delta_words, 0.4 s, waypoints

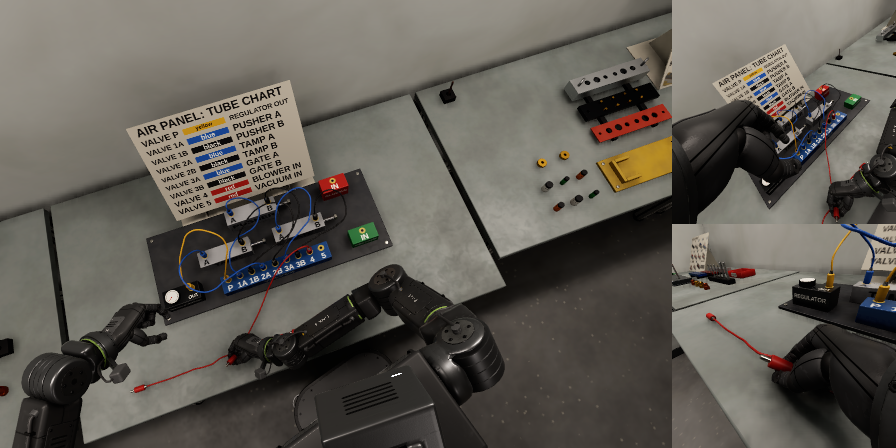R -283 1209 58, -53 70 -47, -68 -3 73, 0, tips 13 36 104, 14 46 105, 5 37 61, -8 34 53, -18 33 48. L -336 840 104, 42 91 -1, -1 0 -100, 14, tips 13 -21 104, 13 -58 105, 5 -37 62, -8 -34 56, -18 -33 50. Base. Camera 1220, -1 94 35, 100 1 0

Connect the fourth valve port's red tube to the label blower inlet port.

R down 1 open 18t499480500i499512500m500500501r500500502l500500501 L right 0 open 1t500500500i500500500m500500500r500500500l500500500 B500500500
